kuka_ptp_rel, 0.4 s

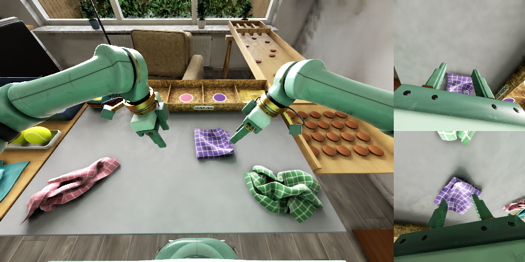R joints 93 51 -75 118 124 -90 37, 473 -134 862, -3 42 -91, -80 53 28, 55. L joints 95 38 -72 119 127 -115 28, 459 104 879, 1 -18 -98, 100 0 0, 57. Torso joints 182. Base. Head 0 52. Camera 215 0 1207, 62 0 -78, 0 -100 0

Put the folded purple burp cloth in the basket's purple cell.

R: PTP_REL {A1 2.12, A2 -3.48, A3 -1.33, A4 2.21, A5 -1.99, A6 -5.04, A7 -3.43}
R: GRIP(52.7)
L: PTP_REL {A1 -0.47, A2 -6.81, A3 -2.42, A4 -1.36, A5 -5.16, A6 2.03, A7 4.37}
